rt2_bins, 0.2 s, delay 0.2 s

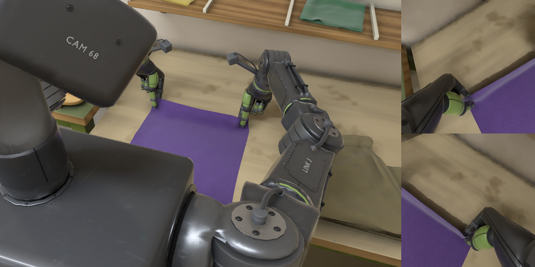R 630 -128 24, -41 20 -89, 91 10 -40, 0, tips 7 40 124, 18 45 123, 7 45 63, -10 43 56, -22 42 51. L 631 131 24, -41 -20 -89, -91 10 40, 0, tips 14 -39 125, 17 -54 126, 7 -45 62, -10 -43 56, -22 -42 51. Base. Camera -156 -209 696, 71 18 -68, 28 -96 3

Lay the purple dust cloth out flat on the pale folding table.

0 128 128 128 128 128 128 255 128 128 128 128 128 128 128 128 128 128 128 128 128 128 128 128 128 128 128 128 128 255 128 128 128 128 128 128 128 128 128 128 128 128 128 128 128 128 128 128
